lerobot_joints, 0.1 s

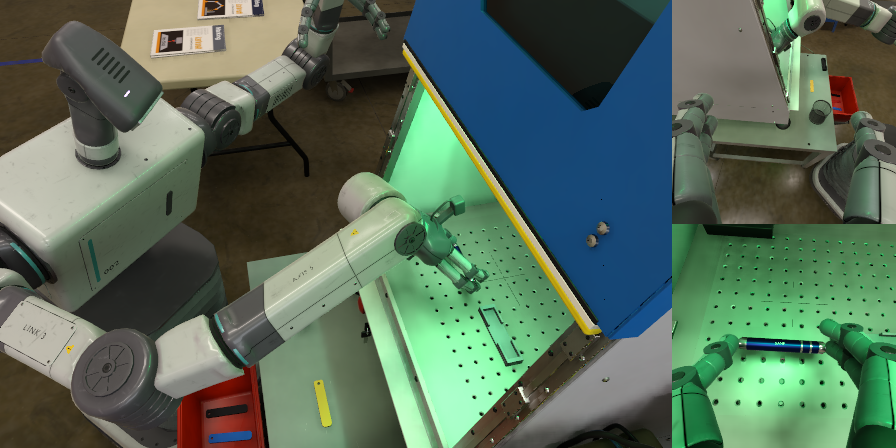R joints 116 1 -74 64 -107 62 -76, 721 224 993, 52 51 -69, 75 -65 8, 80, tips 0 -53 146, 12 41 147, -12 48 147. L joints 12 81 77 108 -55 102 -98, 375 393 1227, 62 -55 -56, -67 -74 -2, 126, tips 0 75 145, 12 -74 147, -12 -74 147. Torso joints 94. Camera 816 -326 1625, -37 58 -73, 84 54 0
{"right_j1.pos": 115.7, "right_j2.pos": 1.3, "right_j3.pos": -74.5, "right_j4.pos": 64.4, "right_j5.pos": -107.4, "right_j6.pos": 62.3, "right_j7.pos": -75.8, "right_grip.pos": 64, "right_thumb_x.pos": 0.0, "right_thumb_y.pos": -52.9, "right_thumb_z.pos": 145.6, "right_index_x.pos": 11.5, "right_index_y.pos": 41.3, "right_index_z.pos": 146.6, "right_middle_x.pos": -11.5, "right_middle_y.pos": 48.0, "right_middle_z.pos": 146.5, "left_j1.pos": 11.7, "left_j2.pos": 81.1, "left_j3.pos": 77.0, "left_j4.pos": 107.9, "left_j5.pos": -55.1, "left_j6.pos": 101.8, "left_j7.pos": -98.1, "left_grip.pos": 100, "left_thumb_x.pos": 0.0, "left_thumb_y.pos": 75.2, "left_thumb_z.pos": 145.4, "left_index_x.pos": 11.5, "left_index_y.pos": -74.1, "left_index_z.pos": 146.5, "left_middle_x.pos": -11.5, "left_middle_y.pos": -74.1, "left_middle_z.pos": 146.5, "t1.pos": 94.2}

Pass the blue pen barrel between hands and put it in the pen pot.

{"right_j1.pos": 115.7, "right_j2.pos": 2.8, "right_j3.pos": -74.6, "right_j4.pos": 67.4, "right_j5.pos": -107.4, "right_j6.pos": 63.1, "right_j7.pos": -74.3, "right_grip.pos": 52, "right_thumb_x.pos": 0.0, "right_thumb_y.pos": -48.7, "right_thumb_z.pos": 146.1, "right_index_x.pos": 11.5, "right_index_y.pos": 40.3, "right_index_z.pos": 146.6, "right_middle_x.pos": -11.5, "right_middle_y.pos": 42.4, "right_middle_z.pos": 146.6, "left_j1.pos": 11.7, "left_j2.pos": 81.0, "left_j3.pos": 76.9, "left_j4.pos": 107.9, "left_j5.pos": -55.1, "left_j6.pos": 101.8, "left_j7.pos": -98.2, "left_grip.pos": 100, "left_thumb_x.pos": 0.0, "left_thumb_y.pos": 75.2, "left_thumb_z.pos": 145.4, "left_index_x.pos": 11.5, "left_index_y.pos": -74.1, "left_index_z.pos": 146.5, "left_middle_x.pos": -11.5, "left_middle_y.pos": -74.1, "left_middle_z.pos": 146.5, "t1.pos": 94.2}
